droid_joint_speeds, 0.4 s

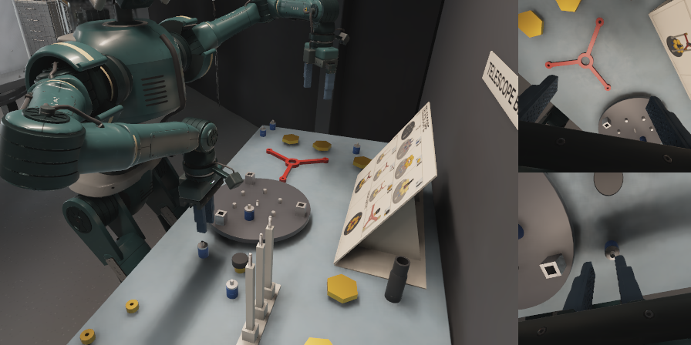R joints 100 53 -116 137 -101 74 -97, 303 -186 887, 2 -1 -100, 1 -100 1, 26. L joints 124 56 -113 103 -70 92 -96, 439 280 1068, 0 -1 -100, 65 -76 0, 110. Torso joints 385. Base. Camera 622 -753 1382, -28 82 -50, 94 33 1

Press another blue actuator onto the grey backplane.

[-0.01, 0.07, -0.03, 0.04, -0.04, -0.01, -0.02, 0.76, 0.00, 0.00, 0.00, 0.00, 0.00, 0.00, 0.00, 0.00, 0.000, 0.000, 0.000, 0.000]
